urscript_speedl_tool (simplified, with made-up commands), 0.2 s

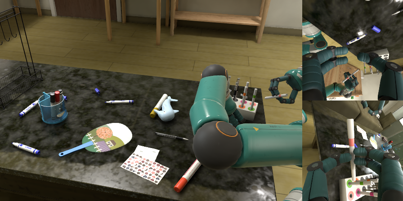R 480 651 970, -78 40 -49, -61 -68 41, 3, tips 0 -10 129, 12 9 130, -12 9 130. L 257 632 794, 35 90 28, -61 -1 79, 17, tips 0 18 130, 12 -17 131, -12 -17 131. Base. Camera 1277, 0 57 82, 100 0 0

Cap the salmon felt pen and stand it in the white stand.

right: speedl(in_tool([-0.168, 0.104, -0.086, -0.53, 0.50, 1.50]), a=5)
right: rq_move(255)
right: set_thumb([0.000, 0.000, 0.000])
right: set_index([0.000, 0.000, 0.000])
right: set_middle([0.000, 0.000, 0.000])
left: speedl(in_tool([0.127, 0.083, -0.007, -0.09, 0.35, -1.69]), a=5)
left: rq_move(220)
left: set_thumb([0.000, 0.000, 0.000])
left: set_index([0.000, 0.000, 0.000])
left: set_middle([0.000, 0.000, 0.000])
set_base([0.000, 0.000, 0.00])
